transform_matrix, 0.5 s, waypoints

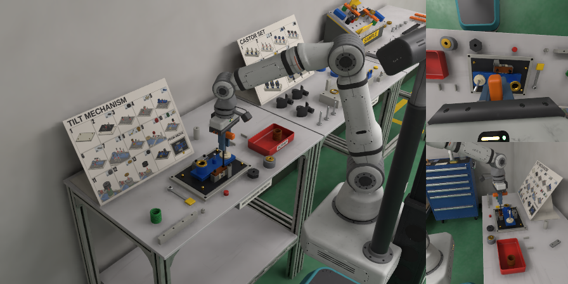R 481 190 144, 0 0 -100, -6 100 0, 17. Camera -320 1263 1081, 51 -64 -57, -78 -62 0
matrix: -0.998 -0.065 0.004 0.481 -0.065 0.998 -0.001 0.190 -0.004 -0.001 -1.000 0.144; gripper: 0.017

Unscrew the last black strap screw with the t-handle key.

matrix: -0.431 0.902 0.004 0.483 0.902 0.431 0.003 0.192 0.001 0.005 -1.000 0.144; gripper: 0.000
